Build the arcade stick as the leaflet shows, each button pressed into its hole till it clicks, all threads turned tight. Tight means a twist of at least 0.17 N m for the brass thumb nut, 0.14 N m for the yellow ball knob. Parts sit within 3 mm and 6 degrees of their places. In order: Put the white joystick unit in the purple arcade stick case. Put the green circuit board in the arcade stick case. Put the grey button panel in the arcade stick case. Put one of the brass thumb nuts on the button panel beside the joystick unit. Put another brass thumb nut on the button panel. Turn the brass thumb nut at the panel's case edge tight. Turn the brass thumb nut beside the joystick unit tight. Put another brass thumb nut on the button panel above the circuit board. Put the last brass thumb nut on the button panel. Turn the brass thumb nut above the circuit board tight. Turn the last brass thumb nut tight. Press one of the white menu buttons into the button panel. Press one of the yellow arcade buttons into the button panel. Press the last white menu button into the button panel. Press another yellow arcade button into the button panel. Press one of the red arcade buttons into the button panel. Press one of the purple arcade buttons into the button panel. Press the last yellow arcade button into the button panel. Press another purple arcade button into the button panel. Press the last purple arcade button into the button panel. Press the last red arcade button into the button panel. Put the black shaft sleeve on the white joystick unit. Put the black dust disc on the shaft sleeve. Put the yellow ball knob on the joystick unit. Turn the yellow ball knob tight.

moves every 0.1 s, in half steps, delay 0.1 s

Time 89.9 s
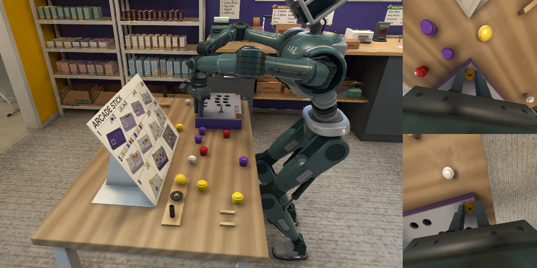C529 R501624593500600500533500594024e549558649 L495624525499600500460500592024e536554462

R500504500500606500500 L501504498498576499500
R500504500498606499500 L501504498500576500500
R500504500498606499500e501490498 L501504498500576500500
R500504500500606500500 L501504498498576499500
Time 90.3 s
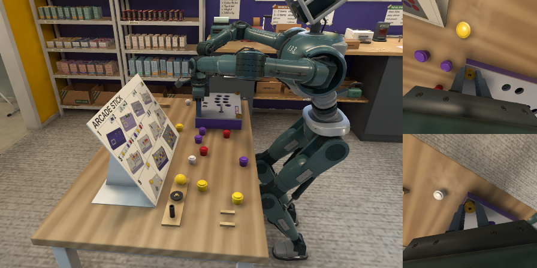C529 R501624593500600500585500553024e549557649 L495624525498600500509500600024e536555462

R500504500500606500500 L501504498498576499500e499502502
R500504500500598500500 L501504498498570499500
R500504500500562500500 L501504498498544499500
R500504500500524500500
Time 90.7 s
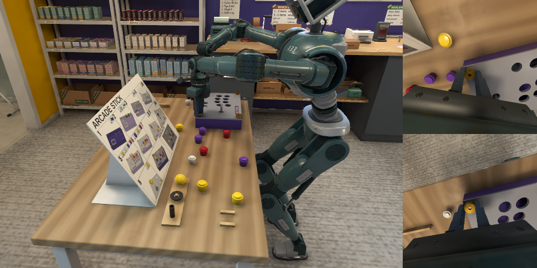C529 R501624593500600500597500474024e549555649 L495624525499600500563501578024e536556462

L501504498498502499500
hold
R500500500 L500500500500500500500
hold
hold
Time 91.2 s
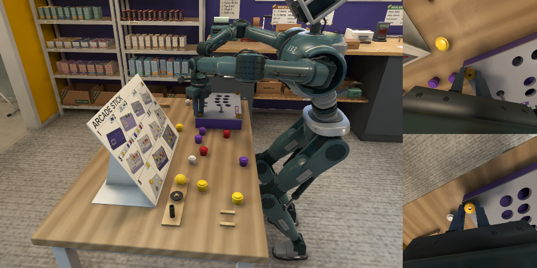C529 R501624593500600500595500470024e549555649 L495624525499600500566501576024e536556462

hold
R500500500500500500510 L500500500500500500510
R500500500500500500508 L500500500500500500508
hold
hold
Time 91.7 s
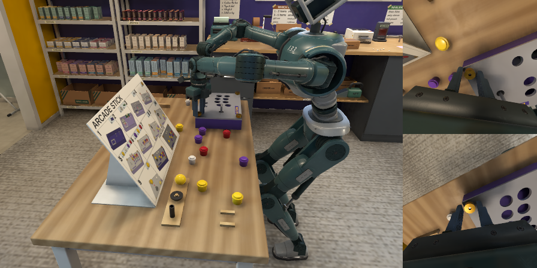C529 R501624593500600500595500470032e549555649 L495624525499600500566501575032e536556462

R500500500500498500500 L500500500500496500500
R500502500500462500500 L500502500500462500500
R500504500500418500500 L501504498498418499500
R499504502500394500500 L501502498500394500500
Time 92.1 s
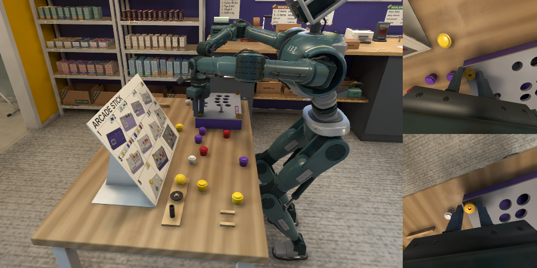C529 R501625593500600500600500499032e549556649 L495625525499600499541501591032e535556462

R499502502500388500500 L500500500500388500500e502490501
R498500499500388500500 L500500500500388500500
R498500499500388500500 L500500500500388500500e502486504
R501502498500388500500 L500500500500386500500
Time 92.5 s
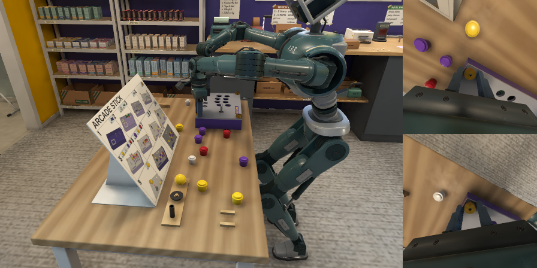C529 R501625593500600500568500573032e549559649 L495625525499600499460501592032e536554463

R500500500499388502500e502502504 L500500500500386500500
R500500500499388502500 L500500500500388500500
R500500500502386501500 L500500500502388501500
R501500498502386501500 L500500500502388501500e502486504
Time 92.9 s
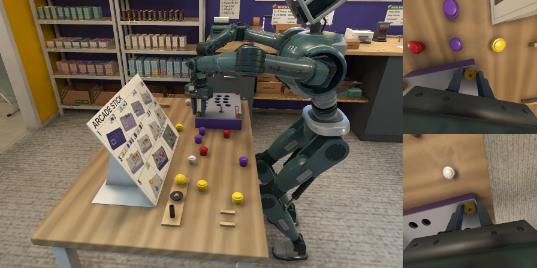C529 R501625593500600500491500600032e549560649 L495625525499600499405499531032e536552463

R501500498500388500500 L500500500500388500500
R500500500500388500500 L500500500500388500500
R500500500500388500500 L500500500500388500500e502484507
R500500500500388500500 L500500500500388500500
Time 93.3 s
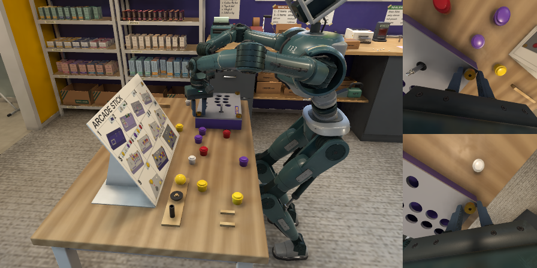C529 R501625592500600500420500560032e549561650 L495625525499600499413499450032e536548465

R500502500500388500500 L500500500500386500500
R500500500500388500500 L500500500500386500500e504482508
R500500500500388500500e500500500 L500500500500388500500
R502500501500386500500 L500500500500388500500
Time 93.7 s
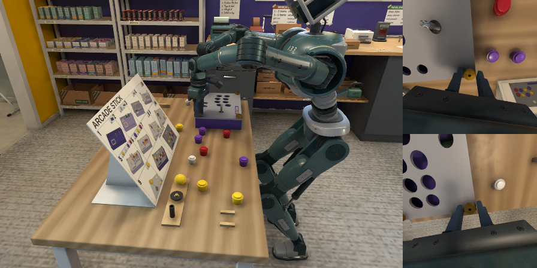C529 R501625592500600500400500491032e549563650 L495625524499600499469499405032e537546466

R500500500500388500500 L500500500500388500500
R500500500500388500500 L500500500500388500500e500500500
R500500500500388500500 L500500500500388500500
R502500501500386500500 L500500500500388500500
